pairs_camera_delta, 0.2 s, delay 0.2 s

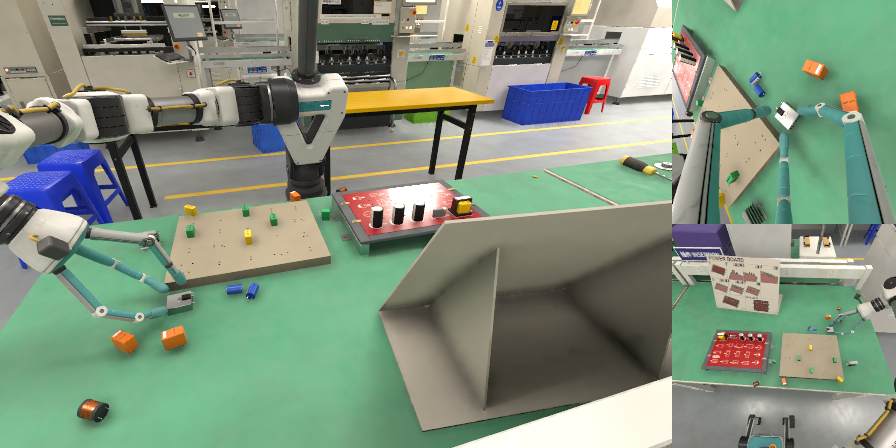R -274 110 550, 60 53 60, -72 69 12, 46, tips 0 -29 199, 26 15 200, -25 15 199. Base. Camera 398, 0 -85 -53

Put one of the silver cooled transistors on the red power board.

position x=+12 y=+10 z=+12 rotation rx=-0.4 ry=-0.1 rz=+0.2 grip=-1 thumb thumb_x=+0 thumb_y=-1 thumb_z=+0 index index_x=-1 index_y=+0 index_z=+0 middle middle_x=+1 middle_y=-1 middle_z=+0 | base forward=+0 left=+0 turn_left=+0.0
